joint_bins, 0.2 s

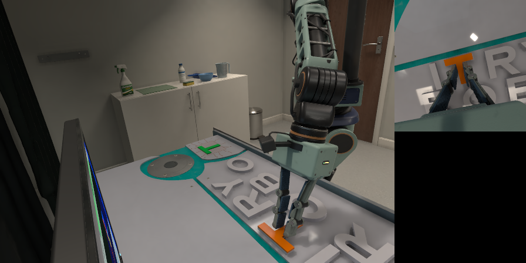R joints -79 66 10 57 -26 47 53, 156 705 34, 20 19 -96, 71 -70 1, 18. Torso joints 379. Camera 177 1119 398, 32 -88 -34, -95 -30 -12

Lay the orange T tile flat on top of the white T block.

128 130 128 126 128 129 128 18 128
